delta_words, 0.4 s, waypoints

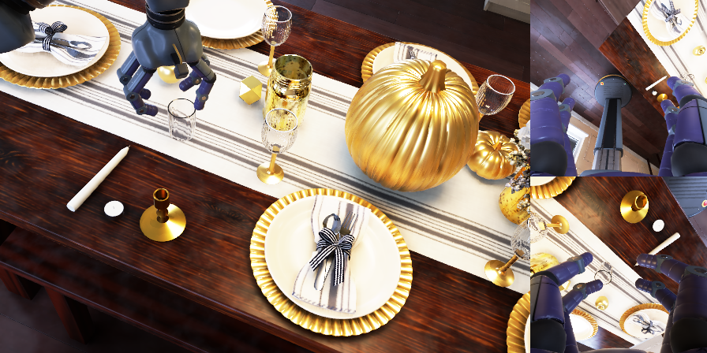R -95 678 683, 0 100 0, -91 0 -41, 67, tips 22 -50 176, 22 36 163, -22 36 163, -22 -36 163. L -611 332 708, 0 100 0, 91 0 41, 151, tips 22 88 176, 22 -88 176, -22 -88 176, -22 88 176. Camera 900, 10 79 61, 99 -12 0

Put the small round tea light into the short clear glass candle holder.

R left 31 down 31 near 26 tipaway 0 close 25t500520482i500492492m500492492r500508493 L right 0
